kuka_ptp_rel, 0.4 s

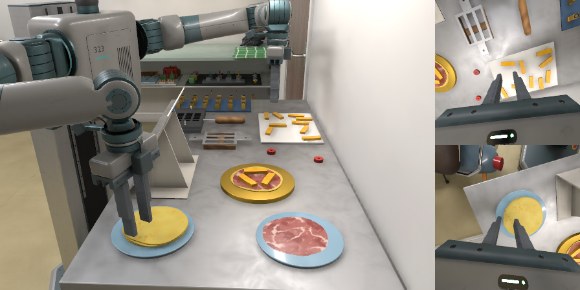R joints 91 70 -89 119 -88 89 -131, 499 -387 57, 0 5 -100, 0 100 5, 36. L joints 98 51 -87 114 -82 96 -102, 543 267 135, 1 -1 -100, -25 97 -1, 31. Torso joints 653. Camera 913 -831 478, -43 81 -41, 89 46 -2

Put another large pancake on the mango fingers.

R: PTP_REL {A1 -0.34, A2 -0.03, A3 -0.19, A4 -0.08, A5 -0.32, A6 -0.38, A7 -0.06}
L: PTP_REL {A1 0.34, A2 4.27, A3 -0.15, A4 -0.59, A5 0.11, A6 1.09, A7 0.24}
SET_torso({t1 3.4})
